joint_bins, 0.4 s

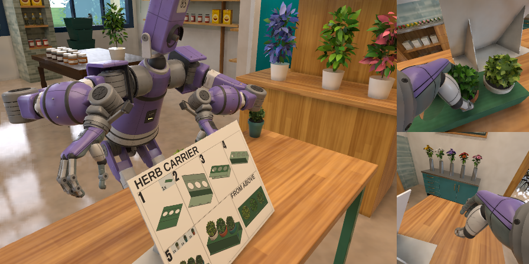R joints 128 86 -86 117 44 -96 118, 495 -493 202, 45 -9 -89, 7 -99 13, 39, tips 15 20 124, 21 74 125, 4 74 125, -13 75 121. L joints 103 28 -83 133 35 -90 111, 426 -56 83, 3 -40 -92, -100 -6 0, 67, tips 16 -5 124, 24 -87 126, 6 -88 125, -10 -43 55. Torso joints 359. Base. Camera 1073 -724 588, -65 64 -40, 70 71 1

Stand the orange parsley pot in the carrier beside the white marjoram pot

128 128 128 128 128 128 128 105 128 128 128 128 128 128 128 128 128 128 128 128 129 128 129 128 129 127 128 183 127 156 132 129 112 130 128 115 130 128 128 128 128 128 128 128
